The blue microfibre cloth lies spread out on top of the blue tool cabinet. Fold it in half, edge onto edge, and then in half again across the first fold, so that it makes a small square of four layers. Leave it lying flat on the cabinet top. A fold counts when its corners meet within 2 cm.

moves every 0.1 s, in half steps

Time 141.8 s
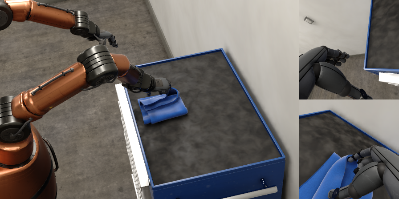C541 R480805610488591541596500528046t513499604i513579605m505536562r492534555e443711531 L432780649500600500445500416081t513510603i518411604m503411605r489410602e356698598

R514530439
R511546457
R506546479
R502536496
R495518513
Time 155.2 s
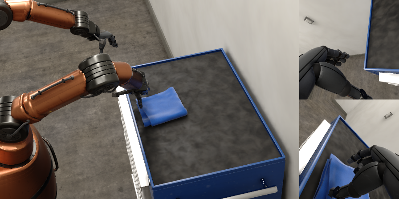C541 R462808606501599512505488599040t513503605i513574605m505537562r492534556e445713523 L432780649500600500445500416081t513510603i518411604m503411605r489410602e356697598

R507534466502492501500i500501500
R505532476i500502500
R503520488
hold
hold
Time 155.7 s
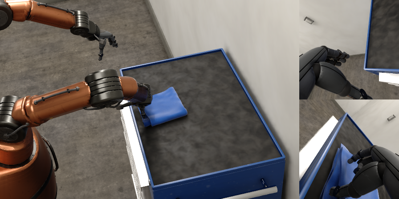C541 R464814601500599513502487599040t513504605i513575605m505537562r492534556e447720517 L432780649500600500445500416081t513510603i518411604m503411605r489410602e356697598

hold
R501506498498498499500t500499500i500501500
R503512499498496499500t500498500i500502500
R502514501
R500512500500498500500
R500510500
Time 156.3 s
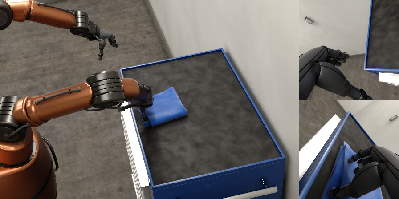C541 R464817601500599512499488599042t513502605i513576605m505537562r492534556e448722518 L432780650500600500445500416081t513510603i518411604m503411605r489410602e356697598

R500506500
R498504499i500501500
Rt500499500
R500502500
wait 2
R500502500498500499500t500499500i500501500
R499502502496500500500t500497500i500503500
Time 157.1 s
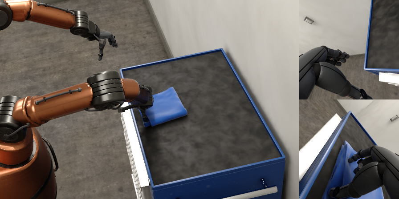C541 R464818601500599511499489599042t513502605i513577605m505537562r492534556e448722519 L432780649500600500445500416081t513510603i518411604m503411605r489410602e356697598

hold
R500502504t500495499i500504500
R501502503498500499500t500495499i500504500
R499502502t500494499i500505499
R499502502i500504499
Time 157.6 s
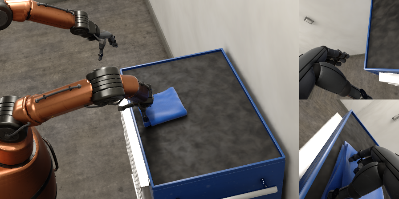C541 R464818601501600509499491600049t513498604i513581605m505537562r492534556e448721521 L432780649500600500445500416081t513510603i518411604m503411605r489410602e356697598

R498502504t499494499i500505499
R498502504t499494499i500505499
Ri500504500
hold
R500500500t500498500i501500500
Rt501499500
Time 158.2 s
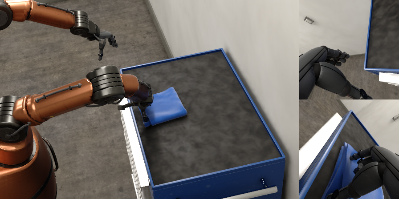C541 R464818602501600509499491600056t512493604i513586605m505537562r492534556e448721522 L432780649500600500445500416081t513510603i518411604m503411605r489410602e356697598

Ri500499500
Rt501500500i500499501
hold
R500502500497500501500t501501501i500498501
R499500502493500501500
R499496502489500500500
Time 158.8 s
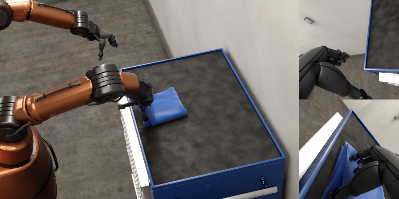C541 R464818602500600506499494600054t512494605i513585605m505537562r492534556e447719524 L432780649500600500445500416081t513510603i518411604m503411605r489410602e356697598

R499496502487500499500t500502500r500500499
R501494503487500499500m500500499
R502488501489502500500
R500484500492502499500r500500499
R500472500t500499500
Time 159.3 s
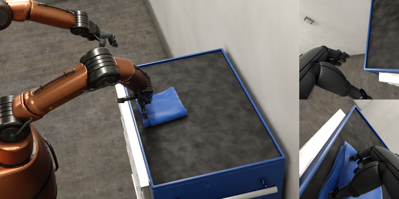C541 R464816602500600497500503600052t512496605i513584605m505537562r492534555e444712533 L432780650500600500445500416081t513510603i518411604m503411605r489410602e356697598

R499460502t500497500i500501500r500500501
R496456509500506500500t500497499i500502499m500500501
R494462521502516501500t500497499i500503499
R491476533502526501500
R490488539503530499500t500498500i500504499
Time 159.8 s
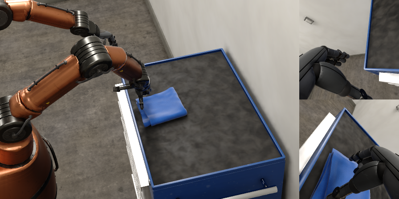C541 R463806607500600497511503599056t512492604i513584605m505537562r492534556e439704536 L432780649500600500445500416081t513510603i518411604m503411605r489410602e356697598

R489492543503532499500
R489494543503534499500i500503499
R489494543503534497500
R488494540503532499500t500499499i500502499
R491494533503526499500t500499500
